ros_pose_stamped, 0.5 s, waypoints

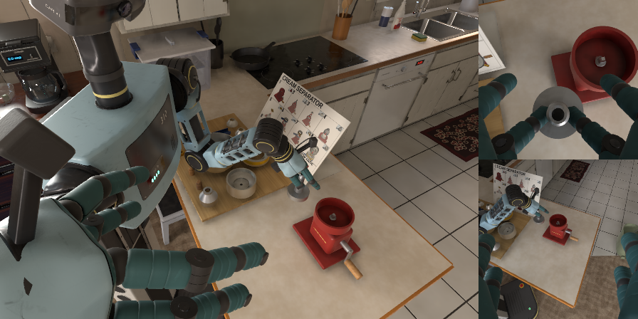R 309 -298 660, 40 75 -53, 89 -45 4, 112, tips 19 -66 131, 19 66 131, -19 66 131, -19 -66 131. L 451 191 238, 52 24 -82, 42 -91 0, 76, tips 19 46 131, 19 -46 131, -19 -14 132, -19 14 132. Base. Camera 385 -415 864, -15 71 -69, 98 21 0
right_pose: {position: {x: 0.3092, y: -0.2981, z: 0.6600}, orientation: {x: -0.739, y: -0.467, z: -0.423, w: 0.239}}
right_gripper: {position: 0.1117}
right_thumb: {thumb_x: 0.0186, thumb_y: -0.0658, thumb_z: 0.1312}
right_index: {index_x: 0.0186, index_y: 0.0657, index_z: 0.1312}
right_middle: {middle_x: -0.0186, middle_y: 0.0657, middle_z: 0.1312}
right_ring: {ring_x: -0.0186, ring_y: -0.0657, ring_z: 0.1312}
left_pose: {position: {x: 0.4514, y: 0.1908, z: 0.2381}, orientation: {x: -0.933, y: -0.203, z: -0.291, w: 0.065}}
left_gripper: {position: 0.0756}
left_thumb: {thumb_x: 0.0186, thumb_y: 0.0460, thumb_z: 0.1311}
left_index: {index_x: 0.0186, index_y: -0.0457, index_z: 0.1310}
left_middle: {middle_x: -0.0186, middle_y: -0.0141, middle_z: 0.1319}
left_ring: {ring_x: -0.0186, ring_y: 0.0140, ring_z: 0.1318}
base: {forward: 0.0000, left: 0.0000, turn_left: 0.000}

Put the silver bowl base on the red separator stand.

right_pose: {position: {x: 0.3093, y: -0.2981, z: 0.6600}, orientation: {x: -0.739, y: -0.467, z: -0.422, w: 0.240}}
left_pose: {position: {x: 0.5418, y: 0.1620, z: 0.2419}, orientation: {x: -0.942, y: -0.153, z: -0.295, w: 0.047}}
left_gripper: {position: 0.0759}
left_thumb: {thumb_x: 0.0186, thumb_y: 0.0462, thumb_z: 0.1311}
left_index: {index_x: 0.0186, index_y: -0.0460, index_z: 0.1310}
left_middle: {middle_x: -0.0186, middle_y: -0.0026, middle_z: 0.1278}
left_ring: {ring_x: -0.0186, ring_y: 0.0024, ring_z: 0.1276}
base: {forward: 0.0001, left: 0.0000, turn_left: 0.000}
